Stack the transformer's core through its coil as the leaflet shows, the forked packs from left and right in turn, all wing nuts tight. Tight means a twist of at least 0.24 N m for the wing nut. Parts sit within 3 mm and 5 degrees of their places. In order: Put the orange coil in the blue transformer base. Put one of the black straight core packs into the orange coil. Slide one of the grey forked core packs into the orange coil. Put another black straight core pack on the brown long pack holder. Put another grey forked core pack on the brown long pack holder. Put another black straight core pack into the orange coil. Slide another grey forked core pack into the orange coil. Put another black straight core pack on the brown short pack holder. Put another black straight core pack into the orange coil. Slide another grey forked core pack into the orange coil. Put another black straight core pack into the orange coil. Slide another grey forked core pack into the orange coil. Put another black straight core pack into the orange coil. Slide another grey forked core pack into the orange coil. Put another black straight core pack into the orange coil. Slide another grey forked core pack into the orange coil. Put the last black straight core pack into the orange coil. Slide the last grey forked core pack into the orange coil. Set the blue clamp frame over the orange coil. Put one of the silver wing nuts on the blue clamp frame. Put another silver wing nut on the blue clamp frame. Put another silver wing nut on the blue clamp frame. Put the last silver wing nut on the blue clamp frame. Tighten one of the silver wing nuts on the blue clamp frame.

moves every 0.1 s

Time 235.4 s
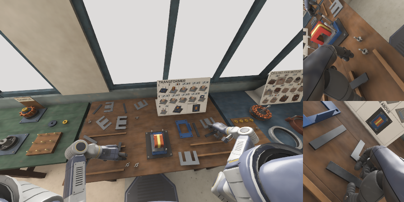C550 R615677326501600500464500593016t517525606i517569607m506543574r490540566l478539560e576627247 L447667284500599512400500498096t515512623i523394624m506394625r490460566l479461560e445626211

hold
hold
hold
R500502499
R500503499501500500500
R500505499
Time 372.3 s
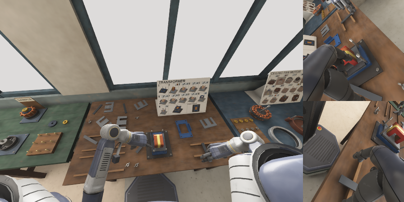C550 R593668283501600498401500487096t515488623i524605624m507606626r490540566l479539559e608598220 L487652294504600500400504493069t515512623i515398625m506458577r490459562l479461559e445630226

Lt500499500i499501500r500501504l500500501
L499502500500503500500t500491501i499511501
L499505502500507501500t500486501i500512501
L498508505500510501500t500486499i500509499
L498510506500513500500t500488493i500509490
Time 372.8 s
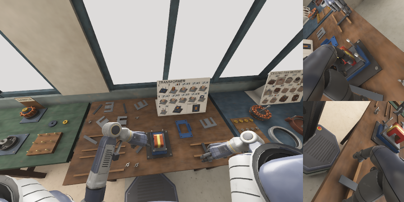C550 R593668283501600498401500487096t515488623i524605624m507606626r490540566l479539559e608598220 L487653295503600500400503502051t515499624i515409626m506456574r490460566l479461560e447630230

L498511506500515500500t501487485i501511484
L498512507500516501500t501489485i501510484
L498511507501515501500t501489489i501509491
L498510507501515501500t501489495i501510497
L498510506500515501500t500493498i500500501m500500499r500500499
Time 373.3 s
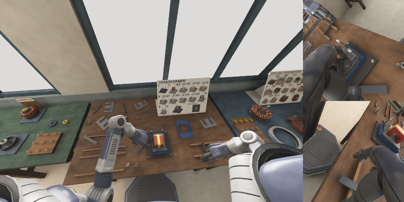C550 R593668283501600498401500487096t515488623i524605624m507606626r490540566l479539559e608598219 L486659299502600500405502531024t516480607i516426608m506456574r490460566l479461560e451631240

L498511507500515501500t500499499i500499499m501500500r501500500
L499511506501515501500t500500499i500503499
L499510505501515501500t501500500
L499510505500515501500t501498500
L498511506500514501500t500496500i500503499m499500499r499500499l500500499
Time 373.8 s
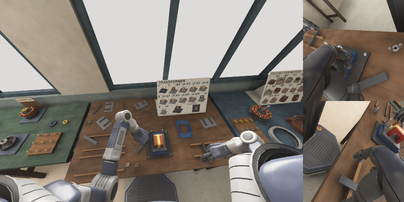C550 R593668283501600498401500487096t515488623i524605624m507606626r490540566l479539559e608598219 L486665303500600500418500557019t517477606i517430607m507456574r491460566l479461560e454629249

L498514504500510500500t499501500i500501500m499500500r499500500l501500500
L499518501t499499500i500502500l501500500
L499519499t500501500i500499500l500500501
L499518499t500498500i500502500l499500500
L500514499t501499500i500499500
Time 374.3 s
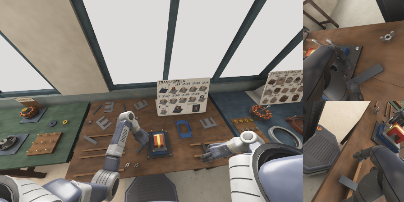C550 R593668283501600498401500487096t515488623i524605624m507606626r490540566l479539559e608598219 L486673304500600500423500564017t517476606i517432607m506456574r490460566l479461560e455629251

L499510499
L499506499l501500500
hold
hold
hold
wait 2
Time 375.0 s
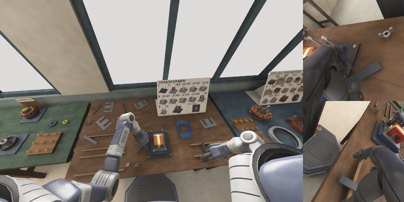C550 R593668283501600498401500487096t515488623i524605624m507606626r490540566l479539559e608598219 L486676304500600500423500564016t517475606i517431607m506456574r490460566l479461560e455629251

L499499499
hold
hold
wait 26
L499503499
L499506499
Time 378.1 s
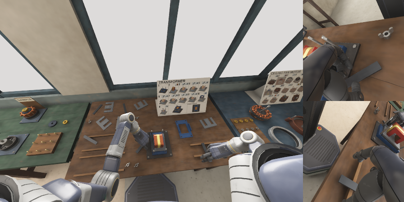C550 R593668283501600498401500487096t515488623i524605624m507606626r490540566l479539559e608598219 L486676304500600500423500564016t517475606i517431607m506456574r490460566l479461560e455629251

L499507499
L499506499
L499506498501499500500
L499506498
L499506499
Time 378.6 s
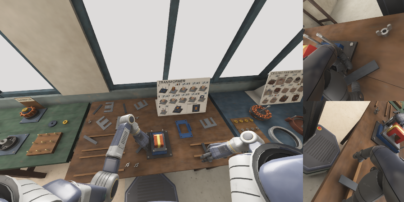C550 R593668283501600498401500487096t515488623i524605624m507606626r490540566l479539559e608598219 L485679304500600500423499563016t517475606i517431607m506456574r490460566l479461560e454629250

L499505499
L499504500
L499503500
hold
L499501499
hold
Li500501501
hold
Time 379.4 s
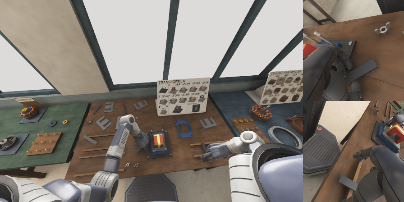C550 R593668283501600498401500487096t515488623i524605624m507606626r490540566l479539559e608598219 L485680304500600500423500563016t517475606i517431608m506456574r490460566l479461560e454629250

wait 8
Li500500499
Lt500495500i500506499
Li500505500
hold
Li500505500
Lt500499500i501505500
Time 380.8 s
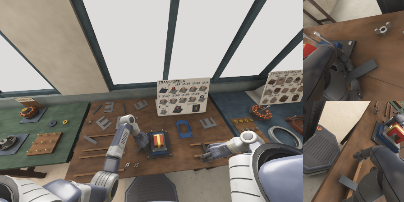C550 R593668283501600498401500487096t515488623i524605624m507606626r490540566l479539559e608598219 L485681304500600500423499563009t517470606i518436608m506456574r490460566l479461560e454629250

Lt500499500i501505500
Lt500501500i500501499
Lt500499499i500503498m500500499r500500499l500500499
Lt501496498i501505497m501500497r500500497l500500497
Lt501495497l501500497
Lt500494498i501506498m500500497r500500497
